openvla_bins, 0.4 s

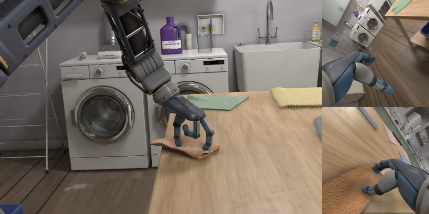R 73 83 977, 6 98 21, 90 4 -44, 53, tips 13 6 104, 20 72 105, 5 72 106, -9 34 55. L -363 -88 965, 6 97 22, -7 22 -97, 81, tips 13 10 103, 18 -89 104, 3 -89 105, -11 -90 102. Camera 318, -6 -97 -22

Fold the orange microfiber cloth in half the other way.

122 129 127 124 70 114 166 128 128 129 128 128 128 128 128 128 128 128 128 128 128 128 128 128 128 255 128 128 128 128 128 128 128 128 128 128 128 128
